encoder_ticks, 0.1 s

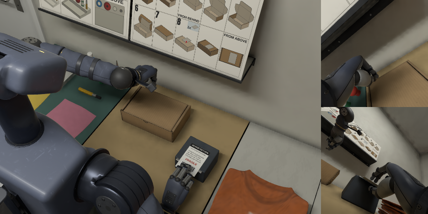R joints -16 40 -49 99 63 78 -46, 382 -227 75, 98 -6 -21, 21 -2 98, 17, tips 15 29 124, 24 61 125, 6 61 125, -10 40 66, -22 39 59. L joints 77 25 -96 101 24 -72 92, 601 28 156, 24 -6 -97, -97 0 -24, 0, tips 7 -45 123, 18 -46 124, 6 -43 74, -10 -41 66, -21 -39 59. Torso joints 748. Base. Camera -189 -482 1135, 56 34 -76, 50 -87 -2
1865,2503,1491,3174,2768,2932,1526,17,15,29,124,24,61,125,6,61,125,-10,40,66,-22,39,59,2919,2336,952,3195,2320,1233,3092,0,7,-45,123,18,-46,124,6,-43,74,-10,-41,66,-21,-39,59,748,0,0,2048

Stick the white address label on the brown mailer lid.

1865,2503,1491,3174,2768,2932,1526,9,15,34,124,24,58,125,6,56,125,-11,40,66,-21,39,59,2919,2336,952,3195,2320,1233,3093,0,15,-42,125,17,-50,125,6,-43,73,-10,-41,66,-21,-39,59,748,0,0,2048
